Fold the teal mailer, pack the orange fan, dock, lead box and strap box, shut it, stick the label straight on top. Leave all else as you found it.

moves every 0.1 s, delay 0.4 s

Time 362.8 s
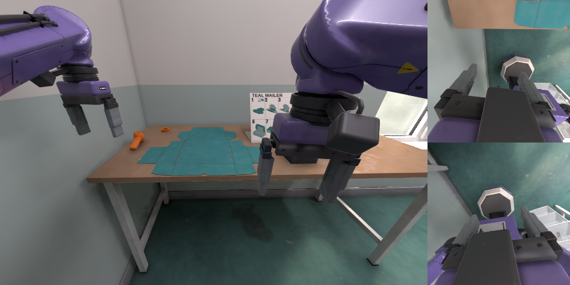C524 R533545297500600500599500486094e585515236 L422535340500600500599500485094e435514265 E509525

hold
R500498500 L500497500
R500492500e500492500 L500491500e500492500
R500483500e500483500 L500483500e500483500
R500473500e499475500 L500474500e500475500
R500467499e497472499 L500467499e499474503
R500468500e497472499 L500468500e499474503
R500472500e499473500 L500471500e499474501
R500474500e500473500 L500474500e500473500
R500474500e501473500 L500474500e500473499
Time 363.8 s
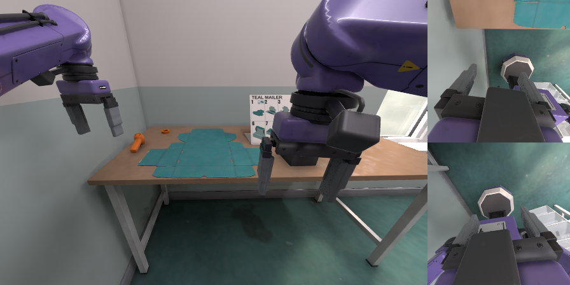C524 R533544297500600500599500486094e585515236 L422535340500600500599500485094e435514265 E509525

R500473500e500473500 L500473500e500473500
R500474500e501473500 L500474500e500473499
R500479500e503474501 L500479500e501472497
R500487500e504482501 L500487500e502479497
hold
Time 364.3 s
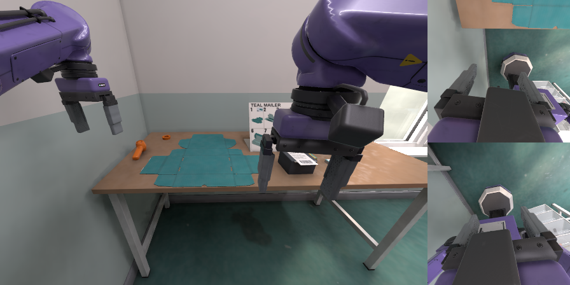C524 R533543297500600500599500486094e584515236 L422533340500600500599500485094e435514266 E509525

hold
hold
hold
R501500503
R502503512502502500500
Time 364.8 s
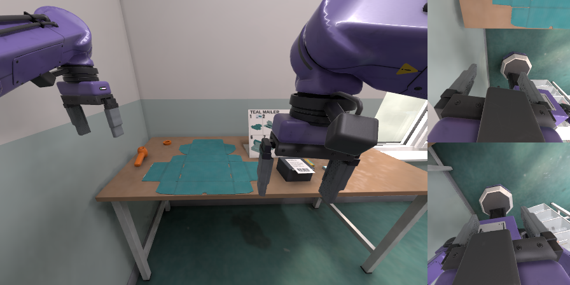C524 R533545297500600500599500486094e585515236 L422535341500600500599500485094e435514265 E509525

R503508528504504500500e500504517
R505515546506507500500e501508529
R508522564508509500500e502513541
R511530579511511499500e502519548
R514537590514512499500e502524553
R516544595516511499500e502530554
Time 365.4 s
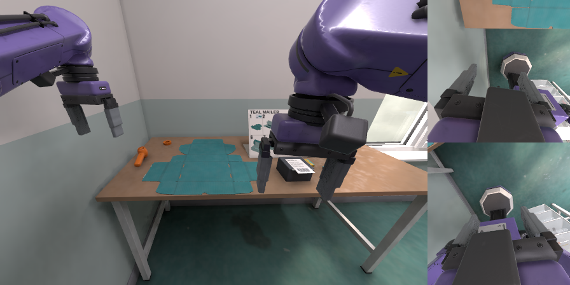C524 R533546300500600502599500484094e585516238 L422535340500600500599500485094e436514265 E509525

R518548595516511499500e503535552
R519550589516509498500e503538548
R519549579515508498500e502537542
R517544566514506498500e502534533
R514536550511505498500e502528524
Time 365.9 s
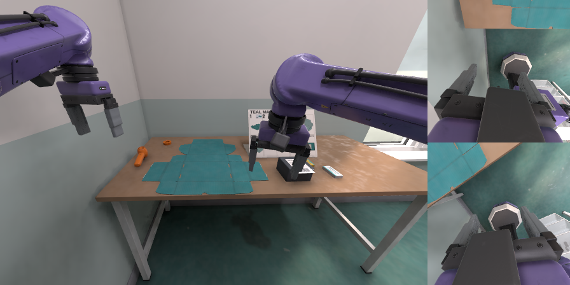C524 R538558332502599516595503469094e585524258 L422535340500600500599500485094e436514265 E509525

R510524533508503499500e502519515
R505513517e502510508
hold
hold
hold
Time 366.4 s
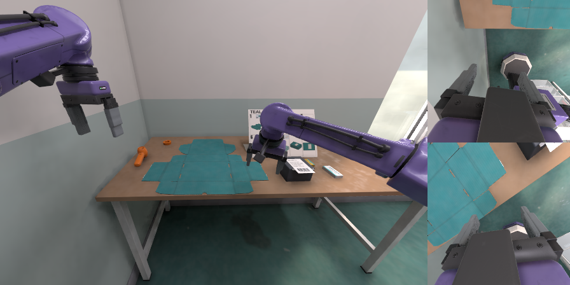C524 R545578363508594533591507460094e585538275 L422535340500600500599500485094e435514265 E509525

hold
hold
L501502501
L504507504499500501500
L508516509497499502500e498503508
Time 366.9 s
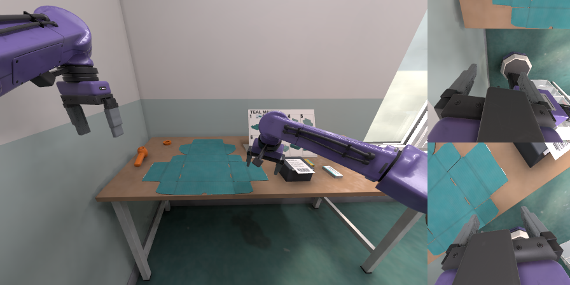C524 R546581368508593537591508459094e586541277 L422535340500600500599500485094e436514265 E509525

L514528515495499503500e496505513
L520539521493499504500e493508518
L526549524493499506500e494510522
L533556526494500507500e493512525
R501500500 L539562527496501508500e493514527
L546564527499503508500e492517528
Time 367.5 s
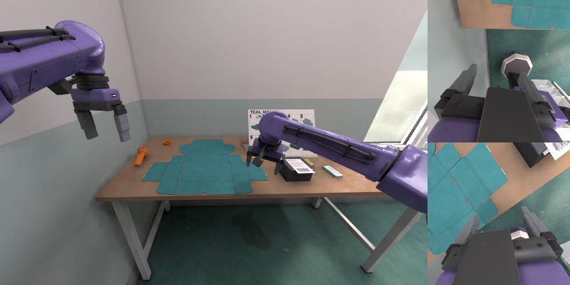C524 R546581368508593537591508459094e586541277 L425541344498600496599502486094e435515267 E509525

L552564526503505507500e490519529
L558560524507507505500e489521528
R500500500 L563552523511508502500e488521527
L567543521515509498500e487522526
L570532519517509494500e486522523
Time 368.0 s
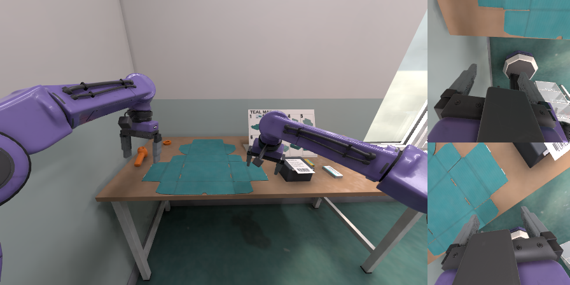C524 R546581368508593537591508459094e586541277 L440566355487598489598512485094e433520277 E509525

L570520517519509490500e486522520
L567508514520508487500e486521518
L562499512520507485500e486519514
L554491509518506485500e487517512
L545487508516505486500e489515510
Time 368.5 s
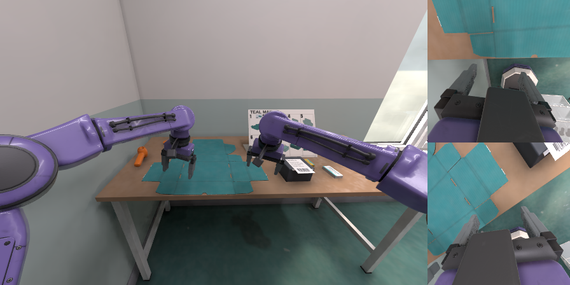C524 R546581368508593537591508459094e586541277 L467585364485599507596516476094e429529289 E509525

L535485506513503488500e490512507
L524488504509502490500e492509505
L514492502
L505496500502501497500
L502499500
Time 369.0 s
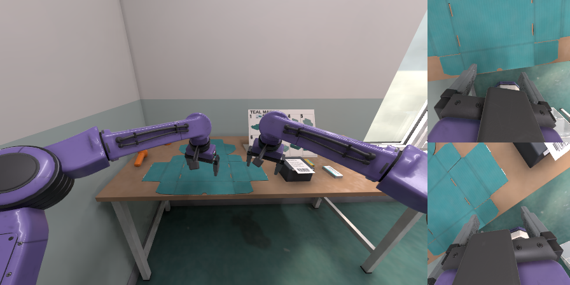C524 R546581368508593537591508459094e586541277 L490584368506594533595505470094e424537295 E509525

hold
hold
B502500498
B508500490
B517500478
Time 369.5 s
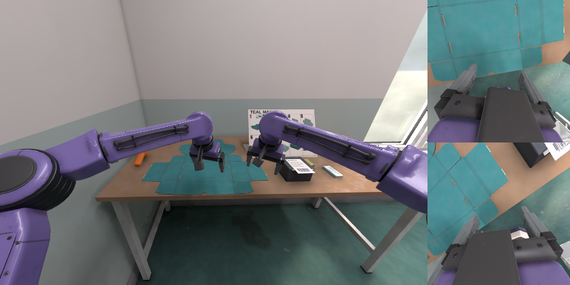C524 R546581368508593537591508459094e586541277 L495581369513591538595500469094e422539297 E509525

B528499464
R503502502 L502502502 B538498452
L503501502 B546498441
R503501501500500500500 B553497433
B559496426
R502500500 B563495420
